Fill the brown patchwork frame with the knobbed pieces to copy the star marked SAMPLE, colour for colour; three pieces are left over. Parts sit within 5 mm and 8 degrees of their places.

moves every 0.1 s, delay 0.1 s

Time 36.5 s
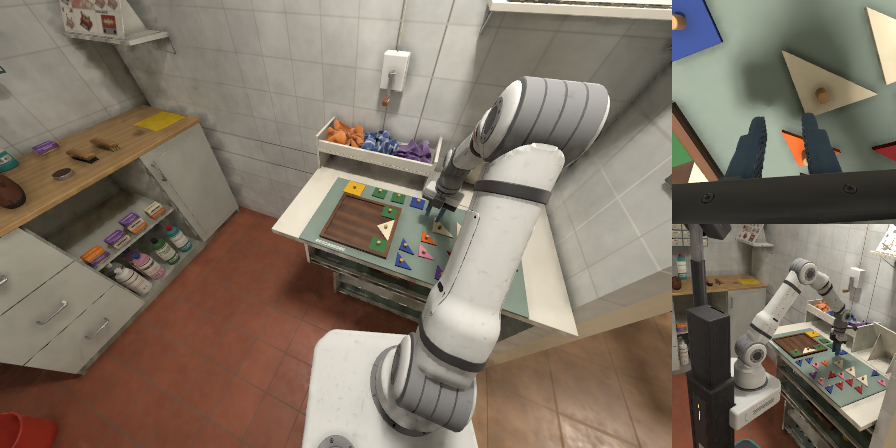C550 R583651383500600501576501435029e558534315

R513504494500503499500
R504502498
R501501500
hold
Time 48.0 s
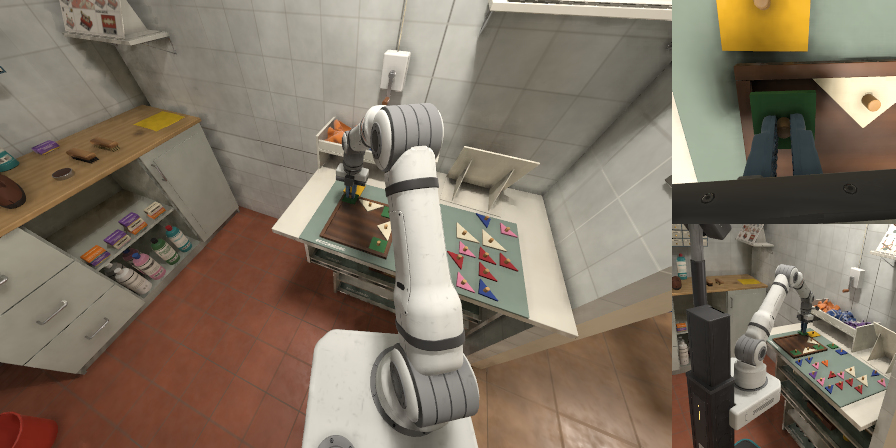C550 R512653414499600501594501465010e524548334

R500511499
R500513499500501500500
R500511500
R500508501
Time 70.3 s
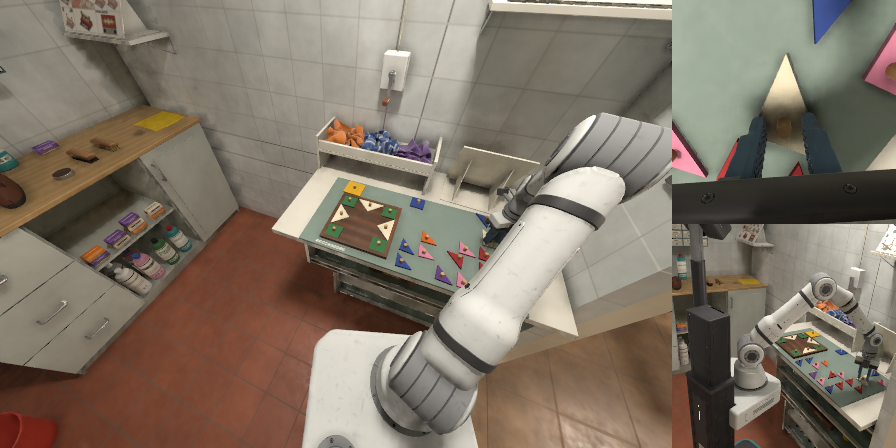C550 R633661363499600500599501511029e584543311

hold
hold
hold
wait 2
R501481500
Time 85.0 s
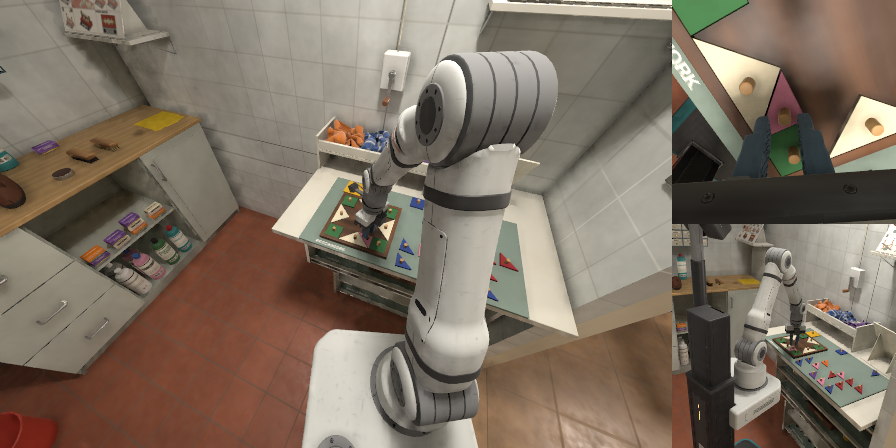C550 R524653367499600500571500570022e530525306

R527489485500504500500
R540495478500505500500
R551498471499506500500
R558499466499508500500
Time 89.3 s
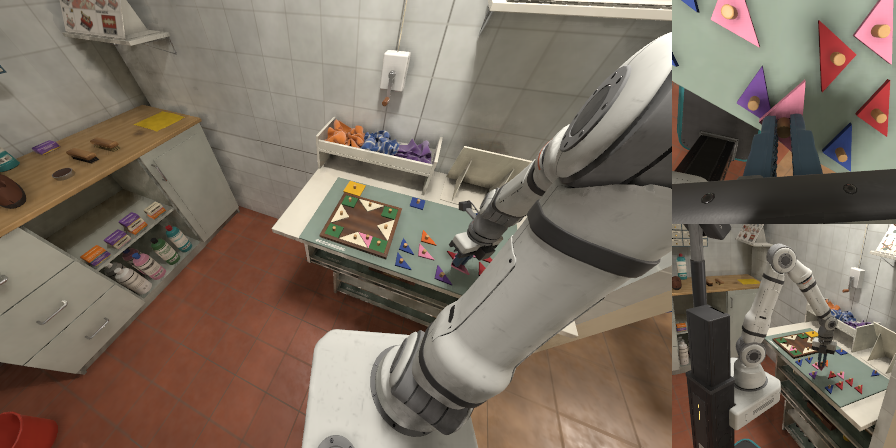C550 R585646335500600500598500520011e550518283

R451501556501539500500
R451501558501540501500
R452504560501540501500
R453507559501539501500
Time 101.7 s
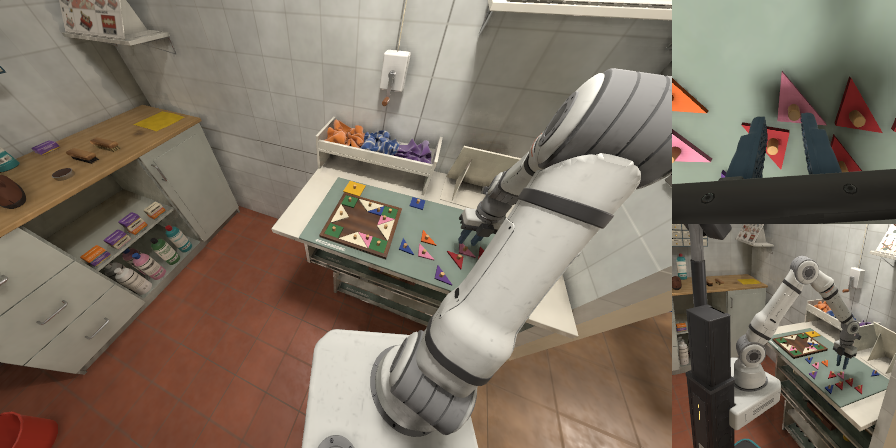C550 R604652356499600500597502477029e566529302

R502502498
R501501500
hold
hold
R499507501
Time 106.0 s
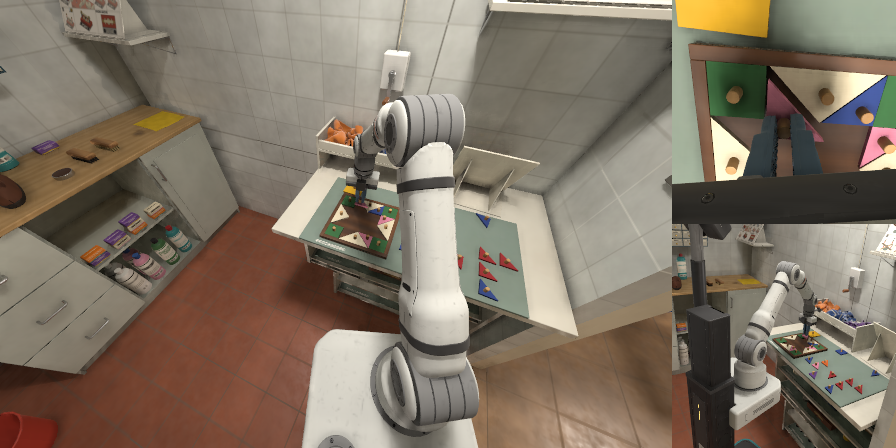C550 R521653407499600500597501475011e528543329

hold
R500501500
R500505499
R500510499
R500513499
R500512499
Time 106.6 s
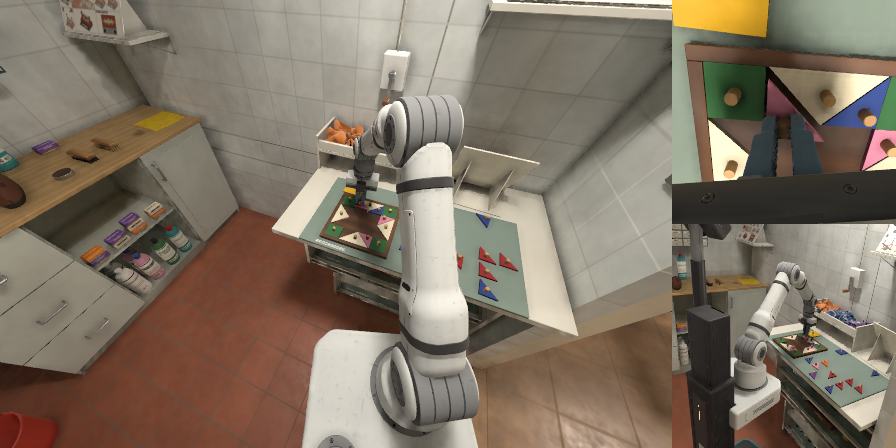C550 R521655407499600500597501475011e528544330

R500509501
R499506503
R499503504
R499501505
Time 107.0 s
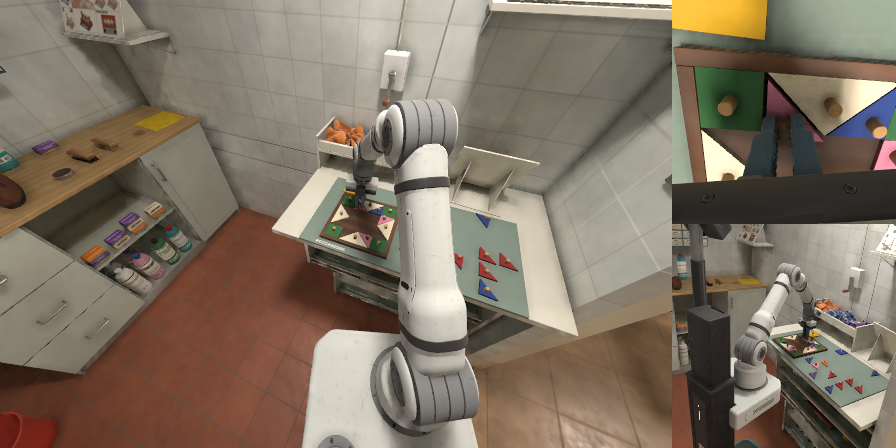C550 R520659407499600500597501475011e528546332

hold
hold
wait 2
R500500500500500500514
R500500500500500500511
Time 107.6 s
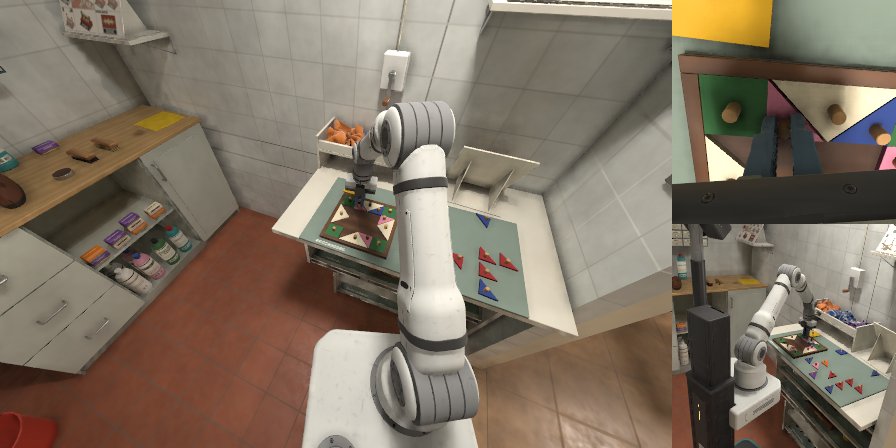C550 R520659409499600500597501475011e528546333

hold
R500500500
R500493500
R500480500
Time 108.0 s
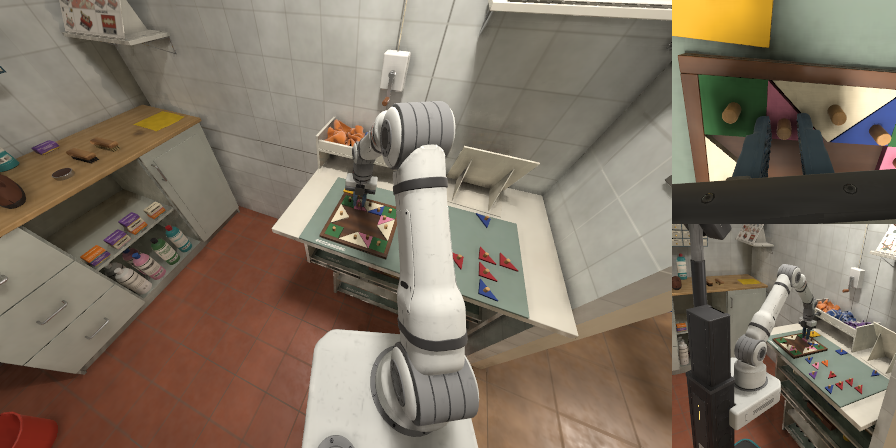C550 R520659409499600500597501475022e528547333

R504473500
R510476498
R522485497500501500507
R537494495500502500500
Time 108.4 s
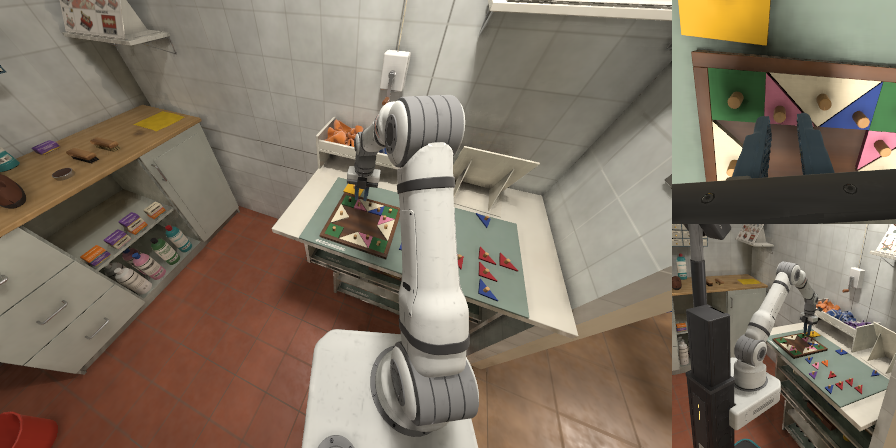C550 R522651409499600500597501475022e529543330

R552498493500502500500
R562499491500502500500
R566499489500503500500
R566501488500503500500
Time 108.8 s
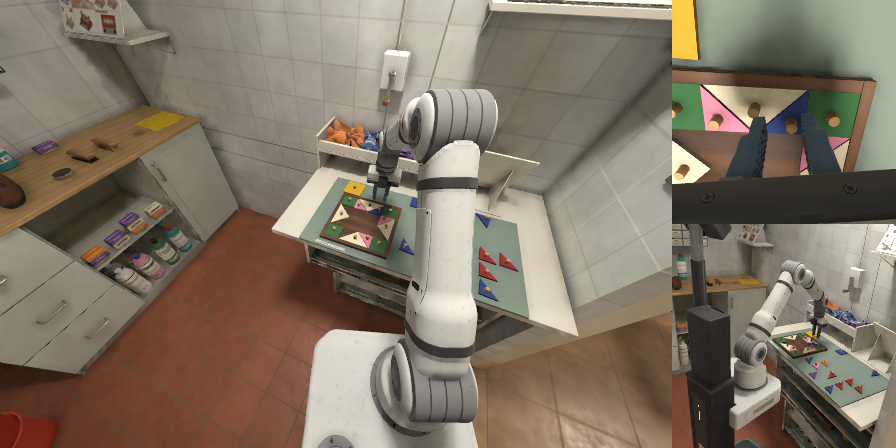C550 R542649405499600501596501473029e538540327

R565502489500503499500
R566501490500503499500
R567500491
R568500492500502499500
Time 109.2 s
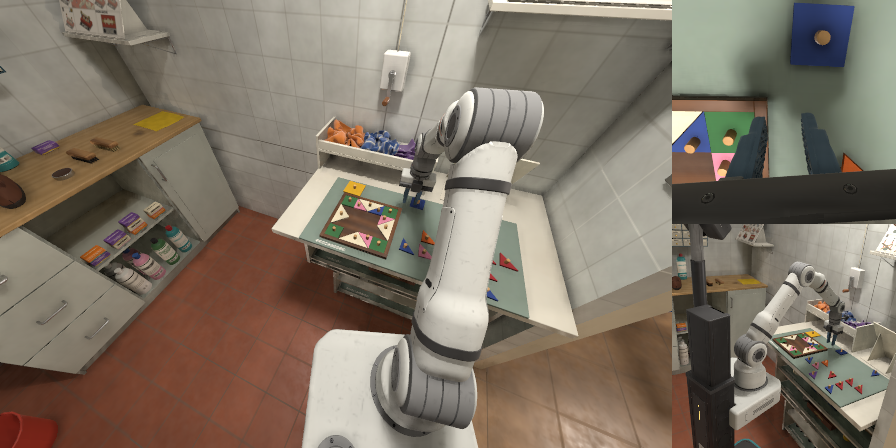C550 R570649400499600501595501468029e552540324

R567501492500503499500
R566501492500503500500
R566501491500503500500
R566503490500503499500
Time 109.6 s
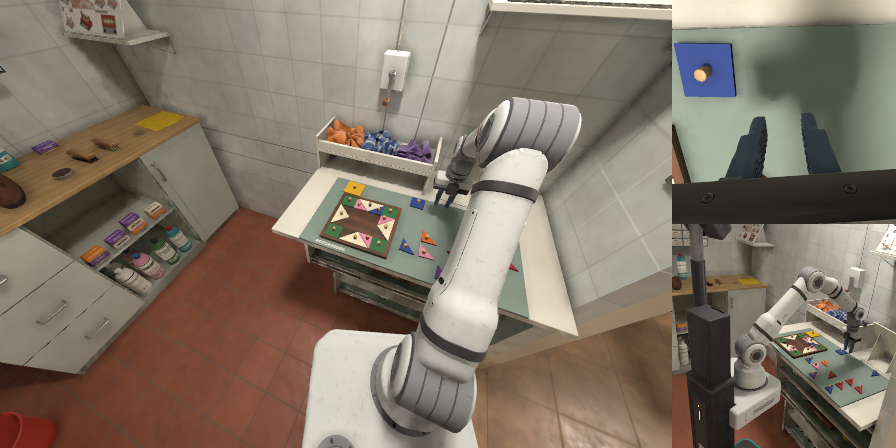C550 R599649396499600501594501465029e565543324

R566504490500503499500
R564506490
R557506491500502500500
R544506493500502499500
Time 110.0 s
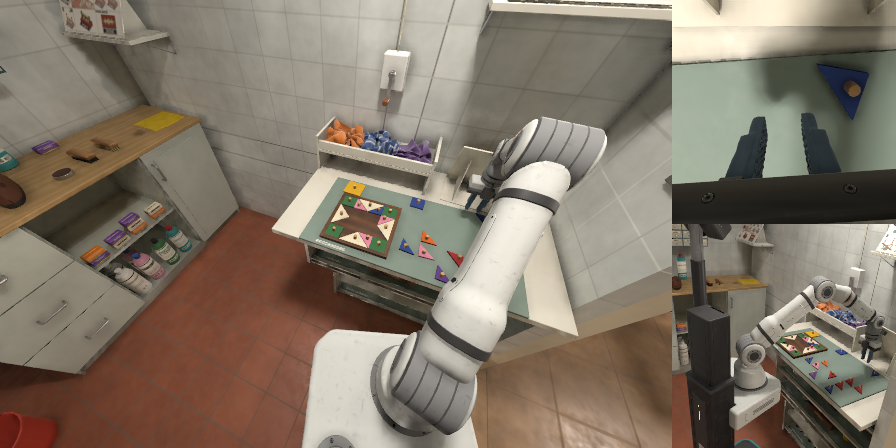C550 R627651392499600501592501461029e579551323

R529504495
R514503498
R506502500
hold
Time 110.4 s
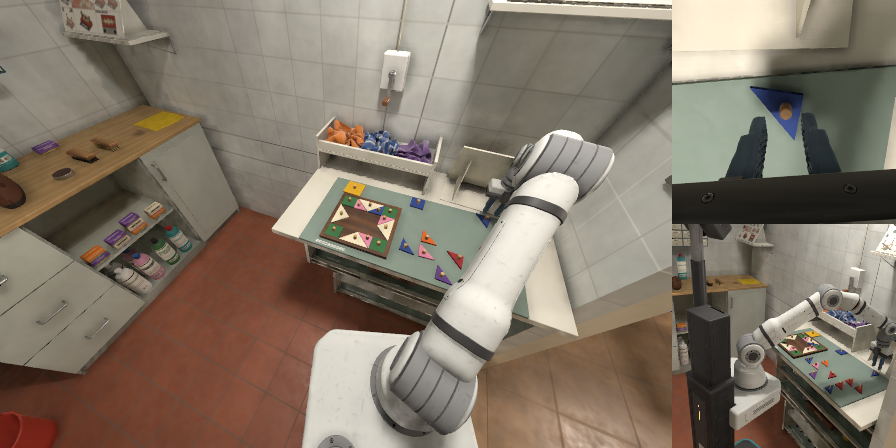C550 R641653389500600501592501460029e587557323

hold
hold
R499506500
R499513500
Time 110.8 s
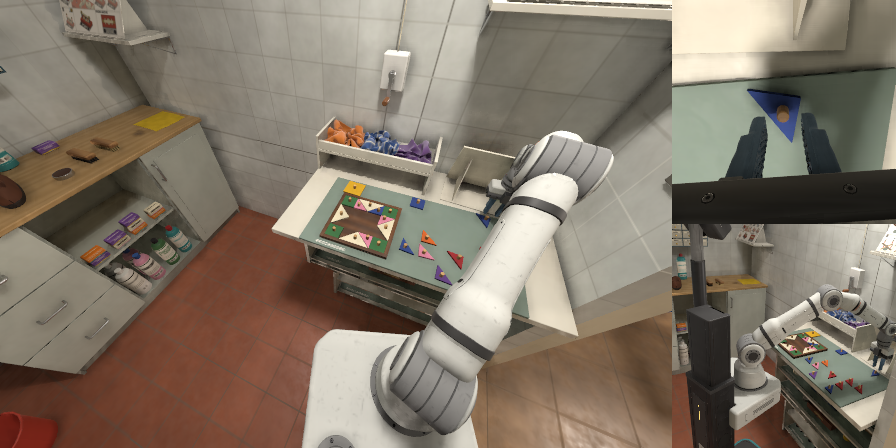C550 R641654389500600501592500460029e587557323

R499516500
R499514500
R500509499
R500505499
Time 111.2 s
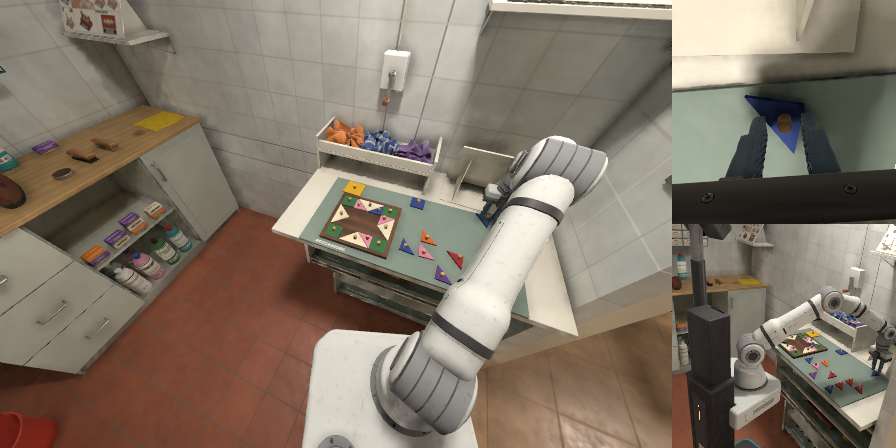C550 R641659389500600501592500460029e588559325

R500502500
hold
R500500500500500500471
hold
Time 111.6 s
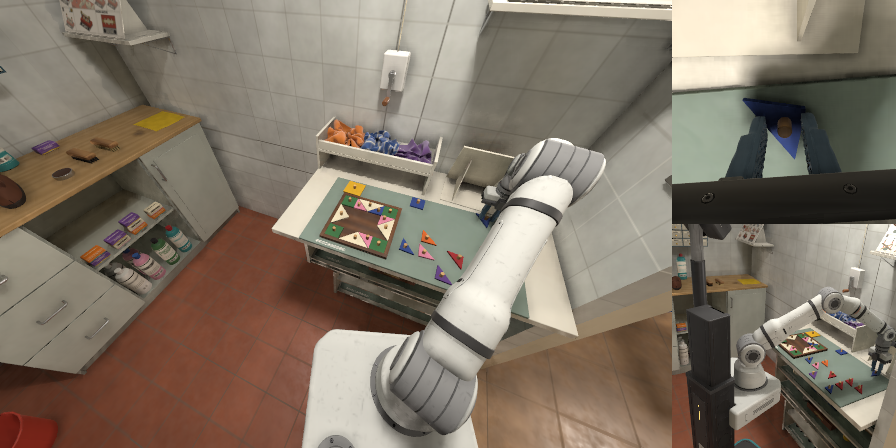C550 R641661389500600501592500460029e588560325

hold
hold
hold
hold
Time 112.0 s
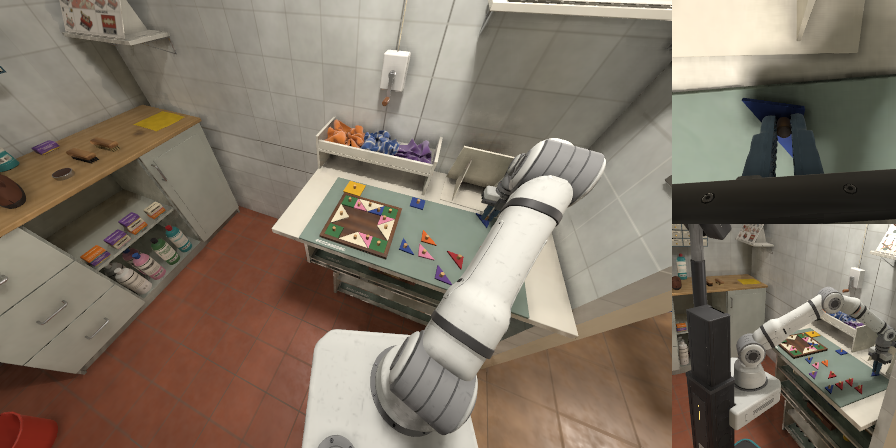C550 R641661389500600501592500460011e588560325

hold
hold
R500481500
R499464500
R492461501
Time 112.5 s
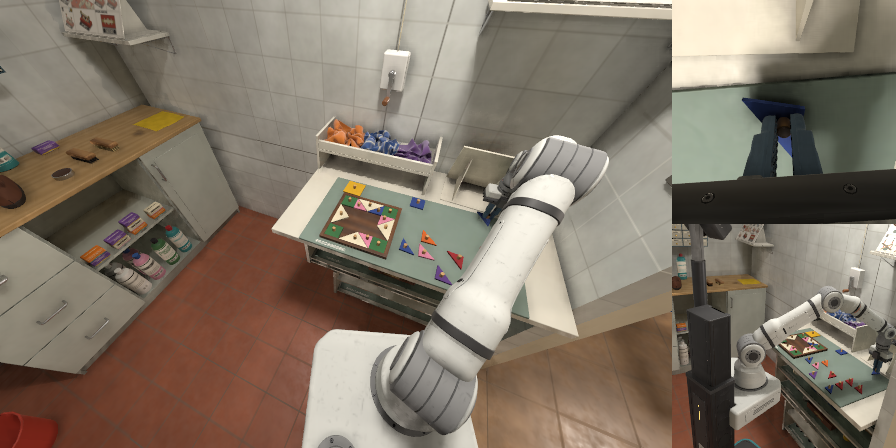C550 R641656389500600501592500460011e587559324

R482473501
R467486503499498501500
R452494504500497501500
R439499506500497500500
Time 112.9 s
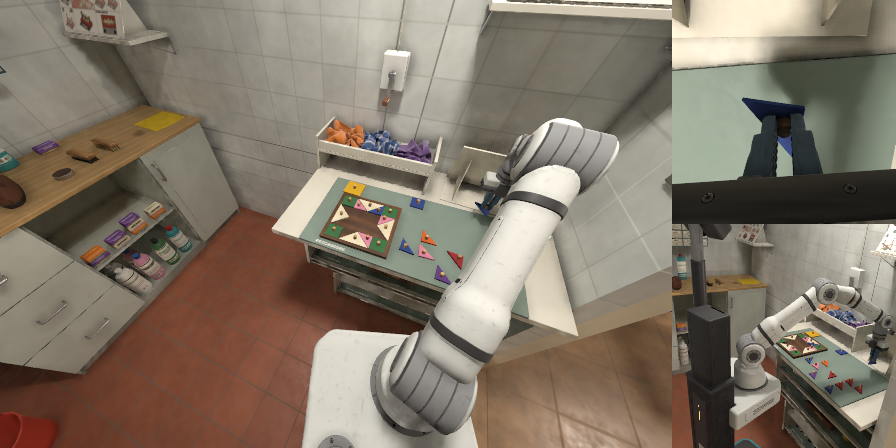C550 R630646391499600500592501461011e582551322

R431500506500497500500
R426501505500496500500
R425501505500496501500
R426501506500496501500
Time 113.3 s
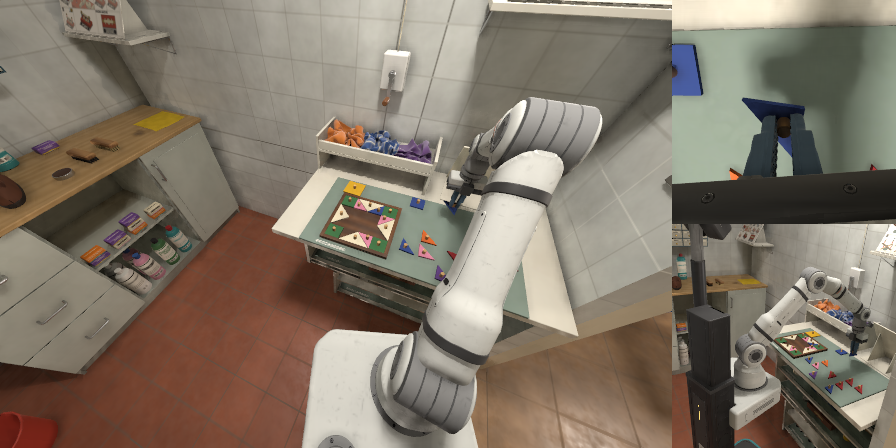C550 R601647393500600501594500466011e567542321

R427500508500496501500
R426499507500496500500
R425499507500496500500
R426498507500496501500
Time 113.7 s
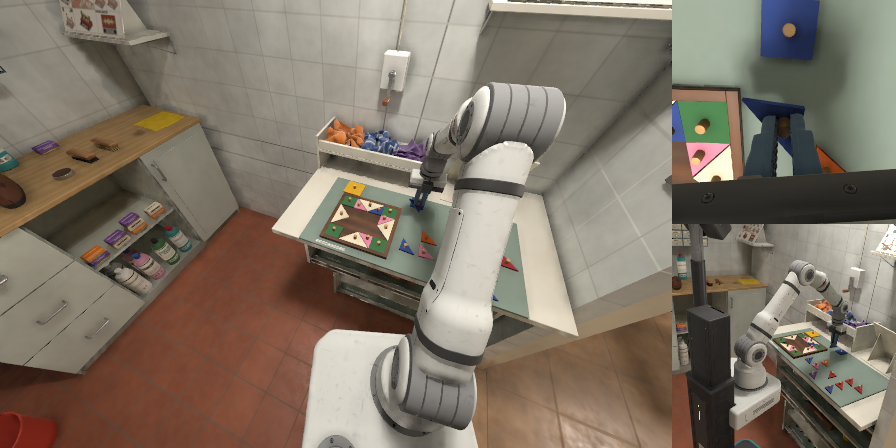C550 R569647397500600501596500472011e552537321

R426499507500496501500
R426501507500496501500
R427504507500496501500
R431507506500497501500
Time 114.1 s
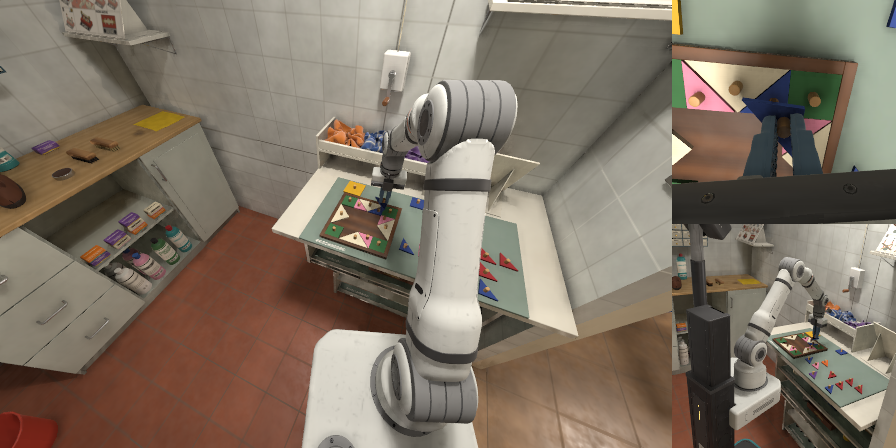C550 R538647400500600501597500477011e538536322

R437509505500497501500
R451510504
R467510503500498500500
R484508502
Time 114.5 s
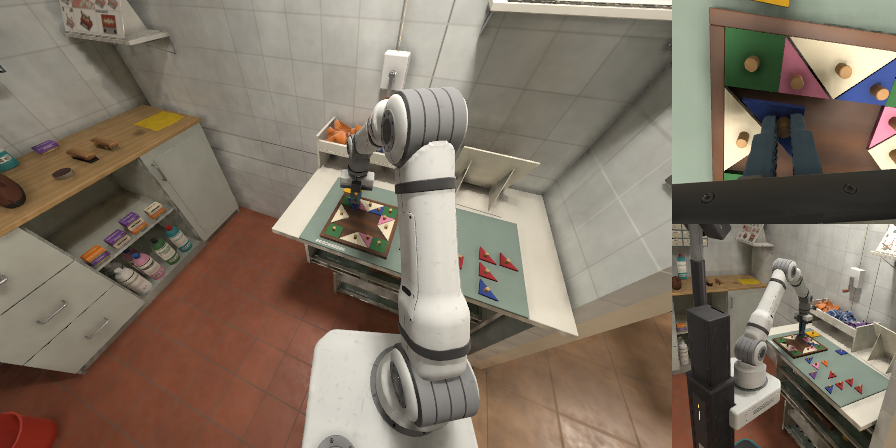C550 R514651403500600500598500481011e526539325

R494506500
R500503500
R501501500
hold
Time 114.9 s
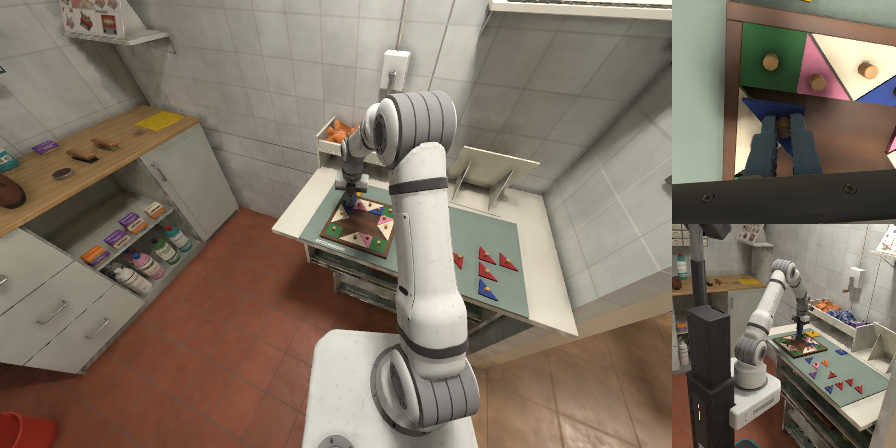C550 R511653403500600500598500482011e524541327

hold
R500506500
R501511499
R500513499
R500511499
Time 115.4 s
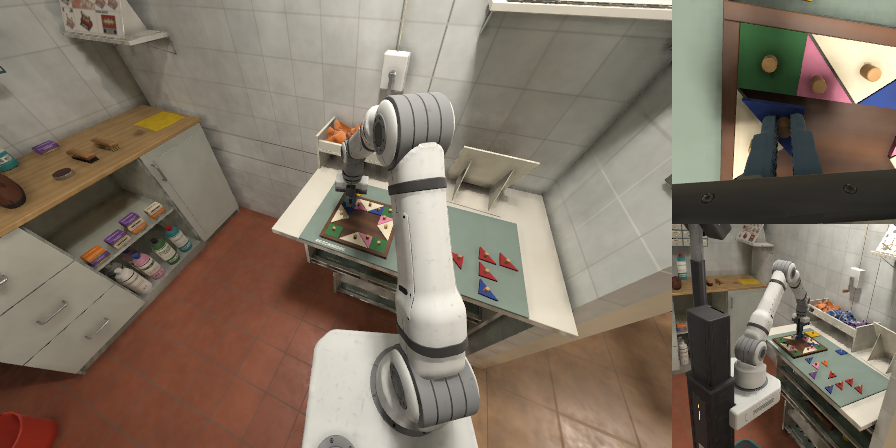C550 R511655403500600500598500482011e523542328

R499509500
R498506502
R496502503
R496500503
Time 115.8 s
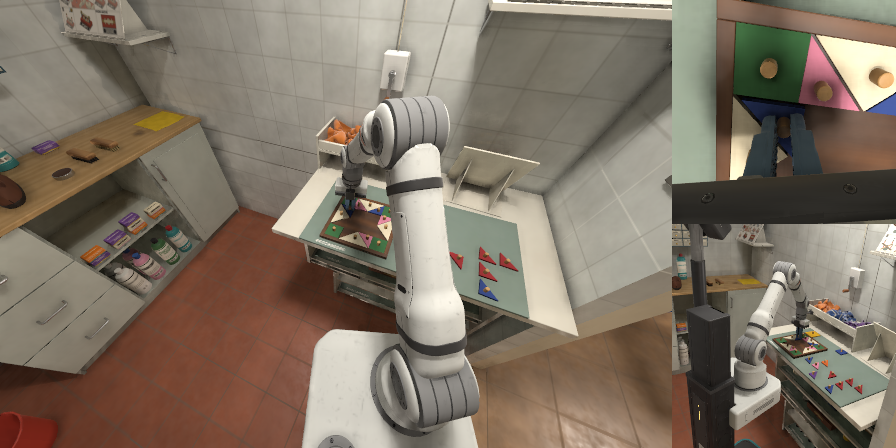C550 R511659403500600500598500482011e523544330

R497500502
hold
hold
hold
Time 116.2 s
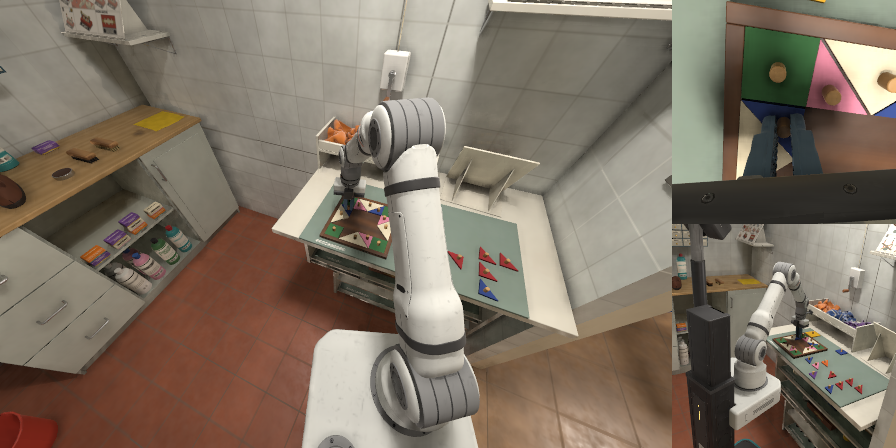C550 R509659404500600500598500482011e522544330

R500500500500500500514
R500500500500500500511
hold
hold
R500492500
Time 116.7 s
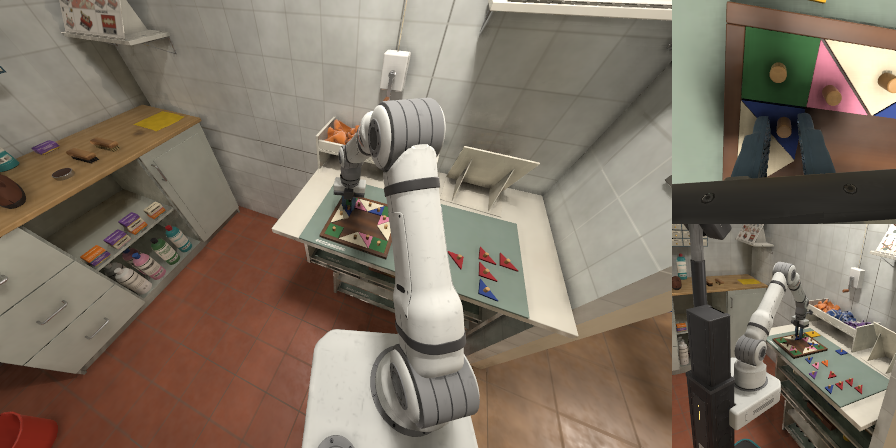C550 R509660404500600500598500482023e522545331

R500479500
R503473498500501501500
R508476493500502500500
R518485485500505500507
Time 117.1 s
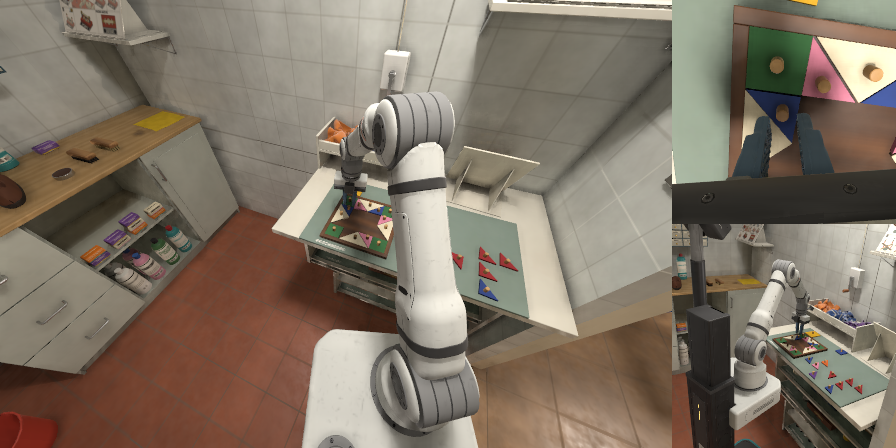C550 R510653404499600501598501481022e523541328

R529493476500508500500
R540498466500511500500
R549500460500513500500
R553500457500514500500
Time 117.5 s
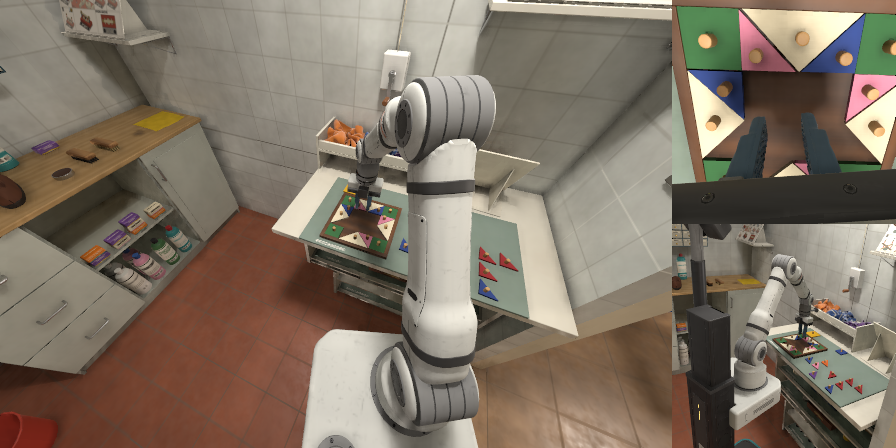C550 R524649392499600501595501468029e529534319

R554499455499514500500
R553500455499514500500
R551502456500515499500
R550505458500514499500
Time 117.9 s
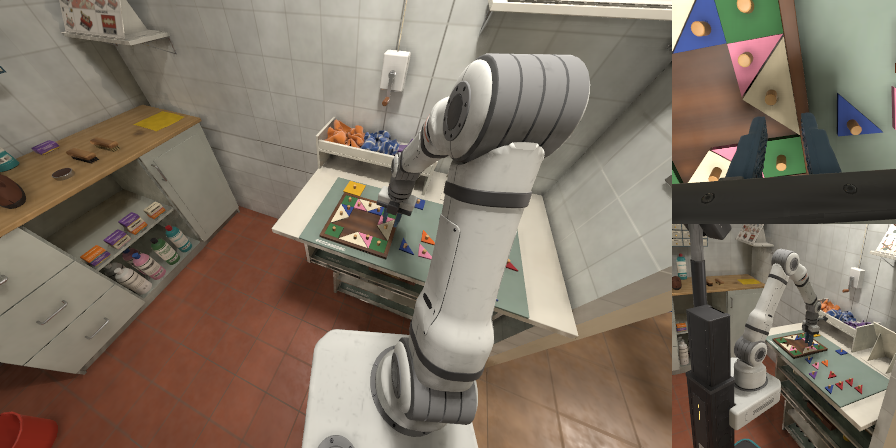C550 R546649373499600501586502449029e539526307

R550506460499513499500
R545507465499512500500
R536507472500510500500
R524506481500507499500
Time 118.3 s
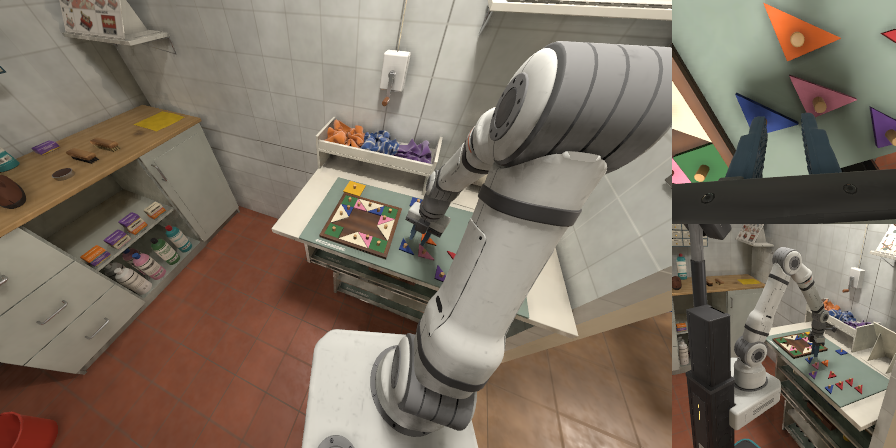C550 R566652356499600501575502434029e546523298

R513505491
R505503497499501499500
hold
hold
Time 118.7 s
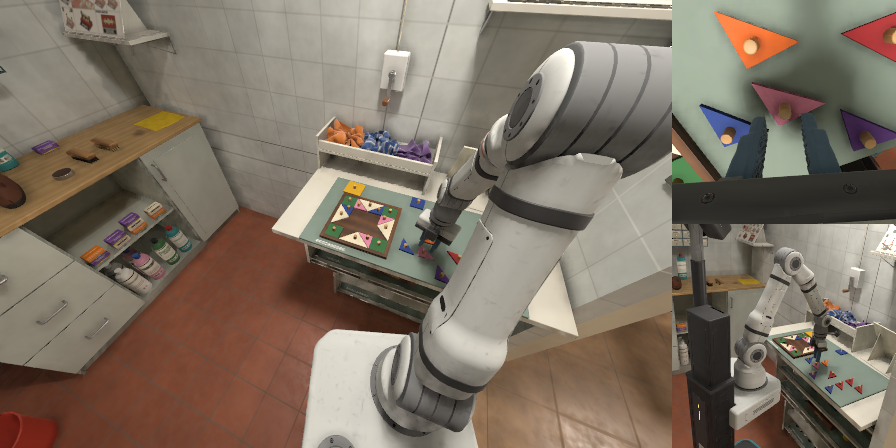C550 R571653352500600501572501430029e549523297

R500500500
hold
R500504500
R500511500
R501515500
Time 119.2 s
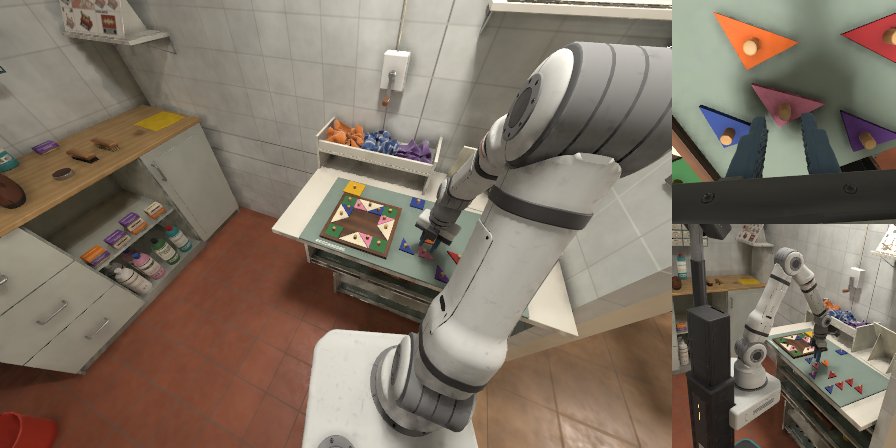C550 R571654352500600501572500430029e550523298

R501515500
R500511500
R499507500
R500504500
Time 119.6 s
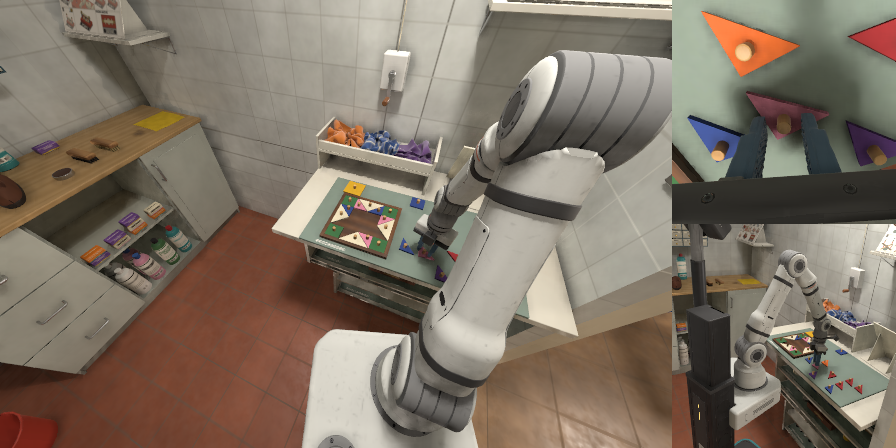C550 R571660352500600500572500430029e551525302

hold
hold
R500499500500500500471
hold
hold
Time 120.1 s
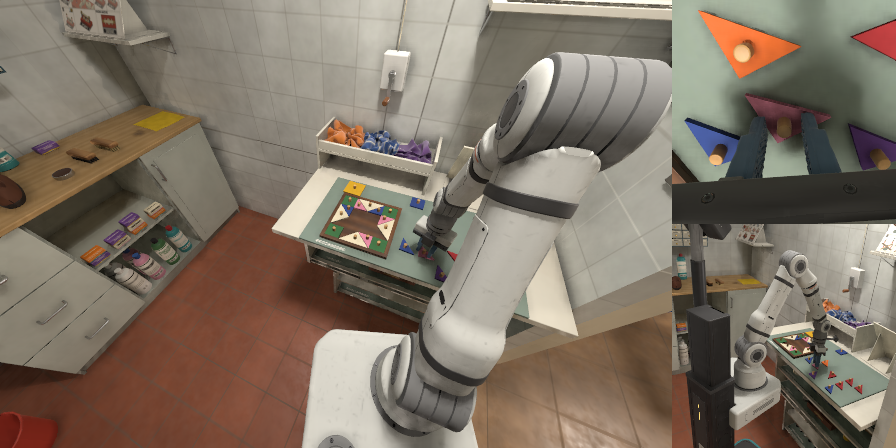C550 R571661352500600501572500430029e552526303

hold
hold
hold
hold
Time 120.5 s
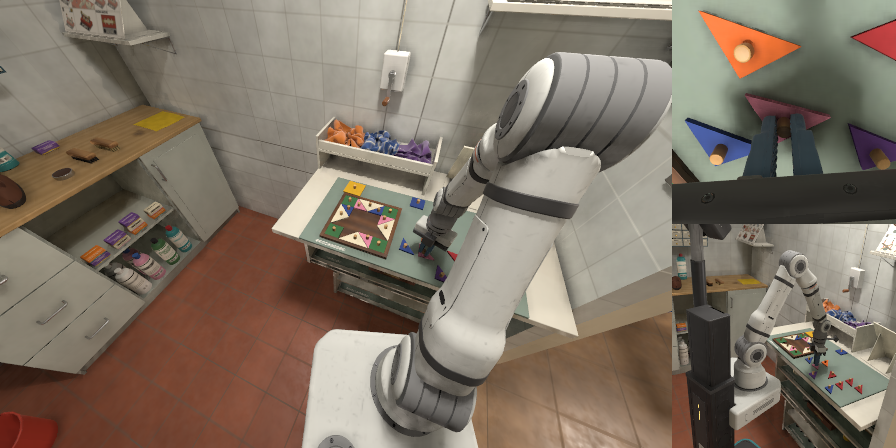C550 R571661352500600501572500430011e552526303

hold
R501482500
R500465501500499500500
R495462503500496500500
R487473507500491500500
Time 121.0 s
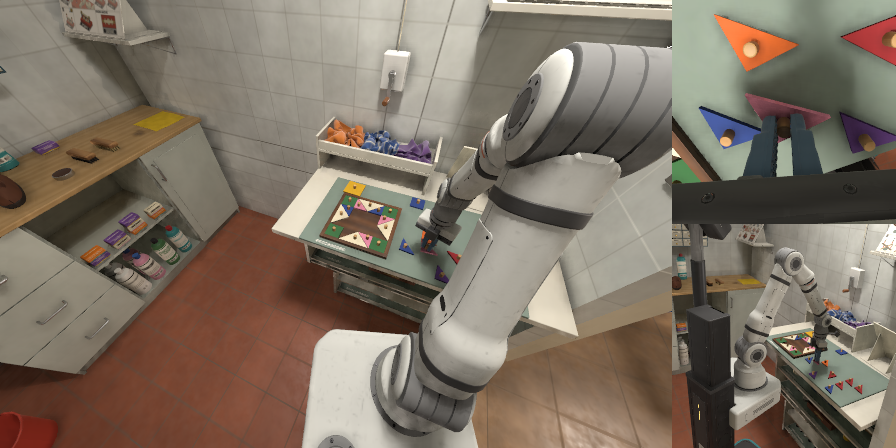C550 R571651353500600501573501431011e550523298

R474486514500483500500
R460494520500475500500
R450499524500468500500
R445501527500463501500
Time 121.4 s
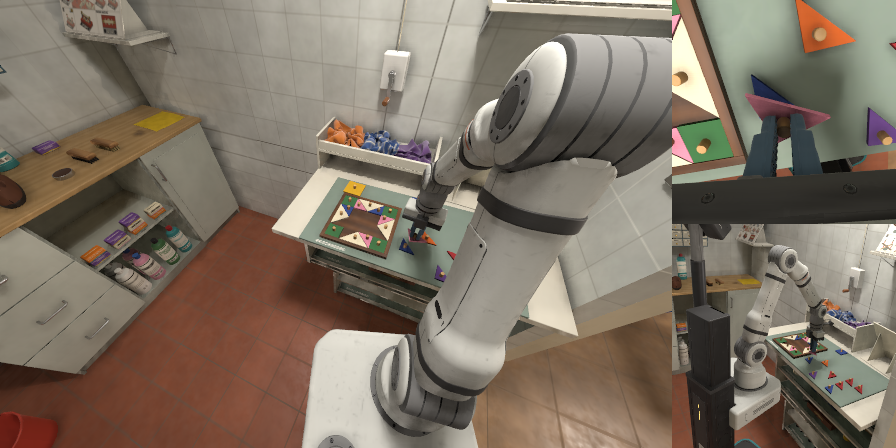C550 R558646360500600501589500455011e544521295

R442501529500461501500
R440501529500462501500
R438502530500462501500
R438504530500462501500
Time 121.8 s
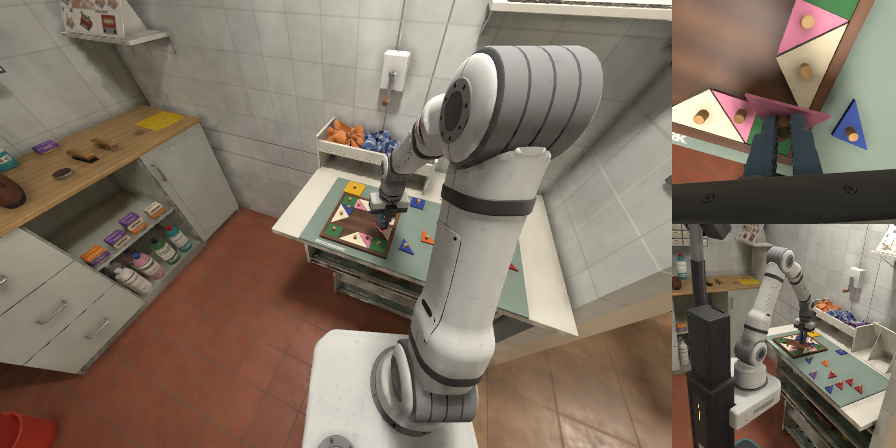C550 R533646372500600500600500509011e535524302

R442508529500463501500
R447511526500466501500
R459512520501474501500
R472511513501483501500
